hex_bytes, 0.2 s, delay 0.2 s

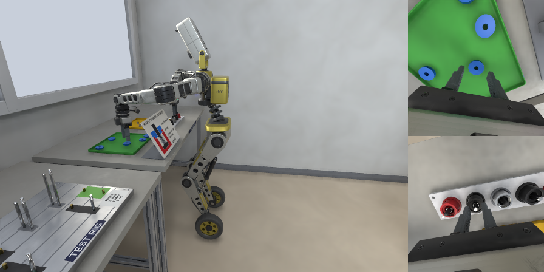R -220 385 1565, 0 100 0, -10 0 -99, 26. L -425 400 1080, 0 100 0, 60 0 -80, 52. Base. Camera 449, 0 34 94, 100 0 0

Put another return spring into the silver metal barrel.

8068027E3800800800C2C800800800800800800863800800800
